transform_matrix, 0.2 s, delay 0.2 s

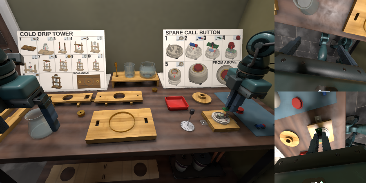R 439 -345 77, 0 0 -100, -100 0 0, 12. L 330 240 132, 0 0 -100, 0 -100 0, 110. Base. Camera 118 -4 364, 83 -4 -56, -4 -100 0
right matrix: 0.001 -1.000 0.002 0.439 -1.000 -0.001 -0.001 -0.345 0.001 -0.002 -1.000 0.077; gripper: 0.012
left matrix: 1.000 0.000 0.000 0.330 0.000 -1.000 0.000 0.240 0.000 0.000 -1.000 0.132; gripper: 0.110
base: 0.000 0.000 0.000

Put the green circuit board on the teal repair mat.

right matrix: -0.001 -1.000 0.001 0.445 -1.000 0.001 -0.003 -0.398 0.003 -0.001 -1.000 0.073; gripper: 0.008
